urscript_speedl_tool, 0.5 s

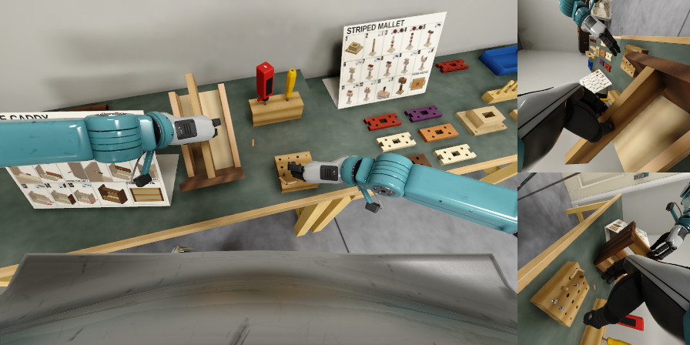R 141 547 306, -4 77 64, -100 0 -6, 72, tips 15 3 124, 21 90 125, 4 91 126. L -140 434 347, -13 74 66, -98 0 -20, 11, tips 16 -35 123, 22 -61 125, 4 -61 124. Base. Head 0 62. Camera 1477, 0 88 47, 100 0 0

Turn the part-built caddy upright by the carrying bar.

speedl(in_tool([0.000, 0.000, 0.000, 0.00, 0.00, 0.00]), a=5) # right
rq_move(63) # right
set_thumb([0.000, 0.000, 0.000]) # right
set_index([0.000, 0.000, 0.000]) # right
set_middle([0.000, 0.000, 0.000]) # right
speedl(in_tool([0.050, 0.000, -0.037, -0.01, -0.26, 0.01]), a=5) # left
rq_move(255) # left
set_thumb([0.000, 0.000, 0.000]) # left
set_index([0.000, 0.001, -0.003]) # left
set_middle([0.000, 0.000, 0.000]) # left
set_base([0.000, 0.000, 0.000])
set_head([0.00, 0.00])
